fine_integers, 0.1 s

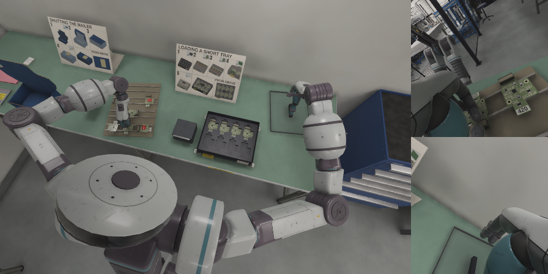R 788 -484 238, 0 0 -100, 100 0 0, 119, tips 21 -14 152, 30 130 154, 6 130 155. L 548 430 25, 0 0 -100, 94 33 0, 0, tips 24 -43 133, 28 -71 136, 9 -54 81. Base. Camera 103 -201 1112, 39 11 -91, 25 -97 -1
78762,-48383,23756,-22208,-22216,-1,11900,2134,-1359,15191,2992,12958,15361,577,13026,15452,54837,42992,2489,18143,25608,12,0,2425,-4335,13317,2750,-7102,13568,900,-5449,8145,0,0,0

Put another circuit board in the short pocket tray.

78750,-48367,23781,-22208,-22215,-2,11900,2124,-1353,15192,2996,12954,15362,572,13023,15453,54838,42991,3589,18140,25607,12,11,2499,-4800,13124,2814,-6690,13362,899,-5444,8082,5,0,0
